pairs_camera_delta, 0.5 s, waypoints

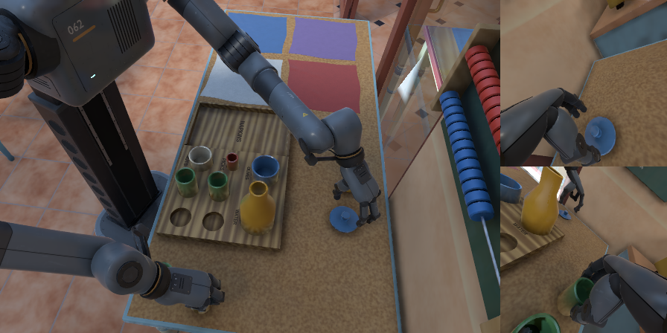R -112 273 751, -1 58 81, 100 4 -2, 43, tips 17 16 123, 26 77 124, 6 75 125, -13 42 57. L 249 102 876, -1 58 82, -61 -65 45, 69, tips 17 -4 124, 27 -89 125, 6 -89 125, -13 -40 66. Base. Camera 836, 0 -59 -81

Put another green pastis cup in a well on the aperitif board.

R: position x=+1 y=-28 z=-35 rotation rx=+0.0 ry=+0.5 rz=+0.6 grip=-15 thumb thumb_x=+2 thumb_y=+19 thumb_z=-3 index index_x=-1 index_y=-8 index_z=-1 middle middle_x=+0 middle_y=-9 middle_z=-3 ring ring_x=+0 ring_y=+0 ring_z=+0 | L: position x=+0 y=+2 z=+2 rotation rx=+0.0 ry=+0.1 rz=-0.1 grip=+1 thumb thumb_x=+0 thumb_y=+1 thumb_z=+0 index index_x=+0 index_y=-1 index_z=+0 middle middle_x=+0 middle_y=+0 middle_z=+0 ring ring_x=+0 ring_y=+0 ring_z=+0 | base forward=+0 left=+0 turn_left=+0.0
